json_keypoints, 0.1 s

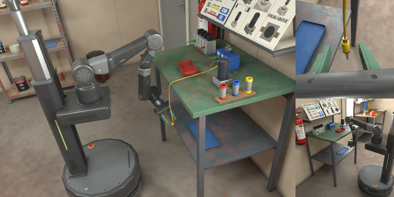R 525 -61 587, 40 -69 -61, -87 -50 0, 51. Base. Camera 340 -1280 1570, 4 84 -54, 99 -12 -11
{"arm": {"points": [477.4, 21.5, 659.5, 555.8, -43.4, 586.9, 494.7, -78.8, 586.8]}, "base": [0.0, 0.0, 0.000]}

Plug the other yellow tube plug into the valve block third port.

{"arm": {"points": [477.4, 21.4, 659.7, 555.9, -43.5, 587.1, 494.8, -78.9, 587.0]}, "base": [0.1, 0.0, 0.000]}
